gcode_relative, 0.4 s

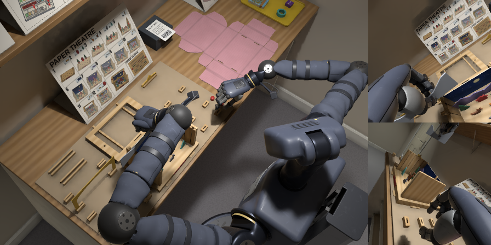R 400 -261 946, 20 37 -91, 44 79 42, 17, tips 14 24 124, 15 69 126, 6 43 74, -10 40 66, -21 39 60. L 486 68 1128, 3 0 -100, -100 -2 -3, 0, tips 15 -41 124, 23 -54 125, 7 -53 126, -10 -42 56, -22 -42 51. Base. Camera 83 539 2194, 27 -45 -85, -80 -60 7

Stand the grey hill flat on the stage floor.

T1 G91 G1 X0.0 Y0.0 Z0.0 A0.0 B0.0 C0.0 S17.5
T2 G91 G1 X7.8 Y-83.2 Z-18.8 A0.0 B-0.8 C0.1 S0.0
